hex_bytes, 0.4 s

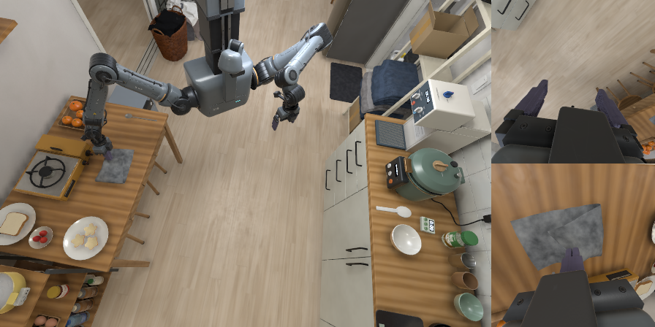R -684 1233 564, -1 97 -25, -4 -26 -97, 1. L 256 956 653, 0 100 0, -89 0 -46, 94. Base. Camera 1342, 7 91 41, 100 -7 0

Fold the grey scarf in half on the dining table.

82749991C6FB80E7B4FFF800800800800800800000800800800
